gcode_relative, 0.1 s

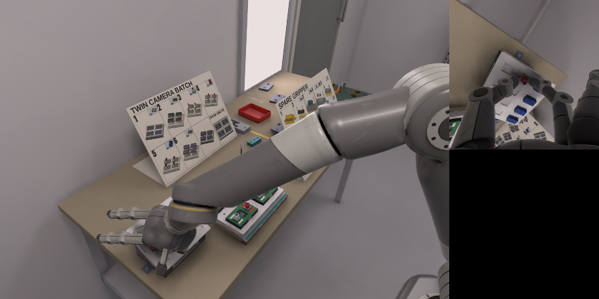R 634 316 100, 52 10 -85, 63 62 46, 18, tips 0 -22 176, 30 123 158, 0 19 178, -30 125 157. Base. Camera 166 517 739, 59 -55 -59, -68 -73 0

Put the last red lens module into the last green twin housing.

G91 G1 X0.0 Y0.0 Z0.0 A0.0 B0.0 C0.0 S8.2
M100 (thumb) 0.0 3.4 0.0
M100 (middle) 0.0 -3.6 0.0
